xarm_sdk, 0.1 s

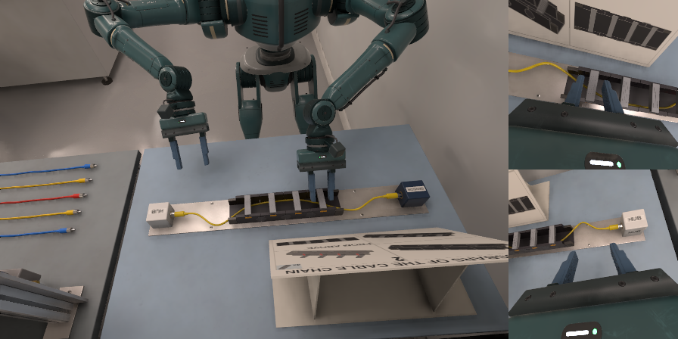R 562 -275 124, 68 6 -73, 8 -100 -1, 60. L 655 48 58, 65 0 -76, 0 -100 0, 34. Base. Camera 988 -94 673, -58 -3 -82, 5 100 -8
right.set_servo_cartesian([561.6, -275.3, 124.1, -179.5, -43.1, 4.2])
right.set_gripper_position(462)
left.set_servo_cartesian([654.9, 48.3, 58.3, -179.7, -40.3, -0.4])
left.set_gripper_position(261)
base.move(0.0, 0.0, 0.0)

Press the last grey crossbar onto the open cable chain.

right.set_servo_cartesian([561.5, -275.5, 124.0, -179.5, -43.1, 4.2])
left.set_servo_cartesian([654.9, 48.3, 59.3, -179.7, -40.2, -0.4])
left.set_gripper_position(307)
base.move(0.1, 0.0, 0.0)
